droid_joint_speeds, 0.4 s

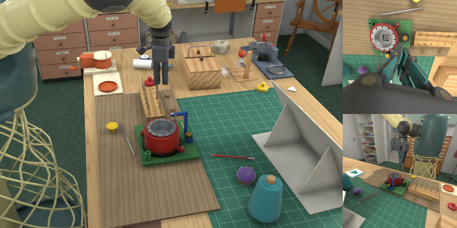R joints 131 47 39 123 -76 -61 86, 609 -235 277, 0 0 -100, 43 90 0, 2. Torso joints 845. Base. Camera 218 -1276 919, 31 75 -58, 92 -38 0

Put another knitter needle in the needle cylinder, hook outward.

[0.10, 0.14, -0.13, 0.04, -0.05, -0.01, 0.59, 1.00, 0.002, 0.000, 0.000, 0.000]
